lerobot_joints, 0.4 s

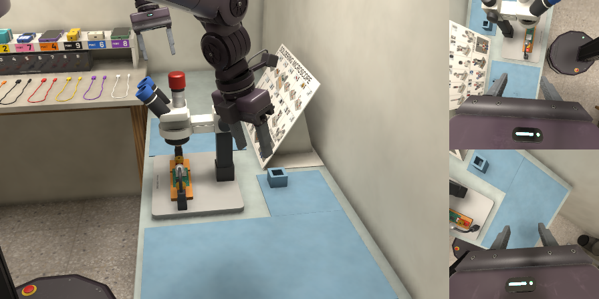R joints 85 33 -105 73 -60 -9 -85, 619 -199 266, 26 0 -97, 57 -81 15, 60. L joints 102 82 -121 111 -53 10 -148, 433 313 312, 16 -37 -91, -99 -8 -14, 70. Torso joints 887. Base. Camera 478 -889 655, 10 86 -49, 99 -12 -1
{"right_j1.pos": 84.8, "right_j2.pos": 32.8, "right_j3.pos": -105.4, "right_j4.pos": 73.3, "right_j5.pos": -59.7, "right_j6.pos": -8.9, "right_j7.pos": -85.4, "right_grip.pos": 54, "left_j1.pos": 102.3, "left_j2.pos": 82.0, "left_j3.pos": -121.1, "left_j4.pos": 110.9, "left_j5.pos": -52.8, "left_j6.pos": 9.7, "left_j7.pos": -148.4, "left_grip.pos": 64, "t1.pos": 887.2, "forward.pos": 0.0, "left.pos": 0.0, "turn_left.pos": 0.0}

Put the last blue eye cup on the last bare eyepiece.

{"done": true}
